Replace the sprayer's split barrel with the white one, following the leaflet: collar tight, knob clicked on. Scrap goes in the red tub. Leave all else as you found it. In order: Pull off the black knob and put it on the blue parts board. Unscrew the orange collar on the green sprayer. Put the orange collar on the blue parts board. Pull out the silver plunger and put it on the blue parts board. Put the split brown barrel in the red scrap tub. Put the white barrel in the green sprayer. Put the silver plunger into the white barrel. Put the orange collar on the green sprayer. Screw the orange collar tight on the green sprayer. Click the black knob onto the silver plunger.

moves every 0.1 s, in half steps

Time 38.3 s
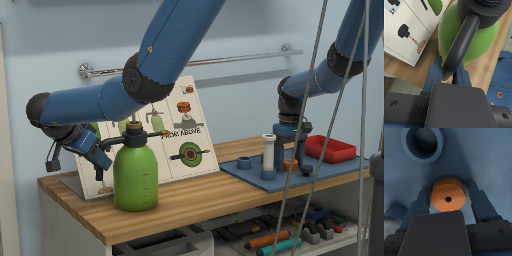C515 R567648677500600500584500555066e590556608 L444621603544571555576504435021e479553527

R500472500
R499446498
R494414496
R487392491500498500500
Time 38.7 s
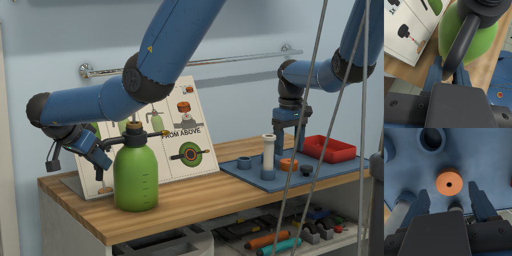C515 R567634677500600501584500555066e591559603 L444621603544571555576504435021e479553527

R473386482500494500500
R458390473501492502500
R440398462501490502500
R425410454501486502500
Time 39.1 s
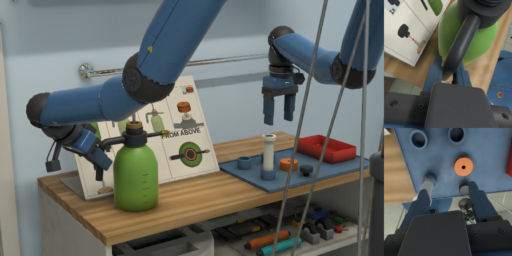C515 R556610670499600503580500561066e590561597 L444621603544571555576504435021e479553527

R415424448504484503500
R406436443504482503500
R402448438502482504500
R396456437503482505500
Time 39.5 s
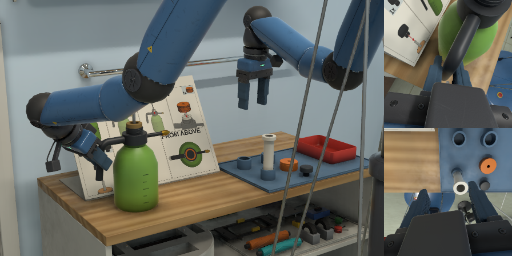C515 R536597658496600505571499570066e584562593 L444621603544571555576504435021e479553527

R394466436503482505500
R394474436503480505500
R393478434503480505500
R393480434503480505500
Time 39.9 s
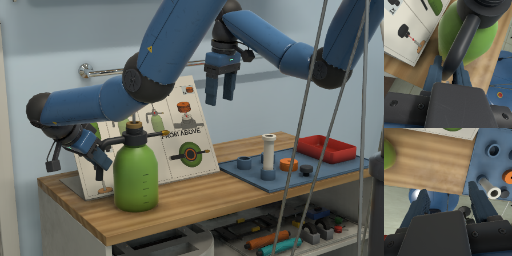C515 R512591644491599507560499580066e575560591 L444621603544571555576504435021e479553527

R390480433503480505500
R390480433503480505500
R393480434503482505500
R393480434502482508500
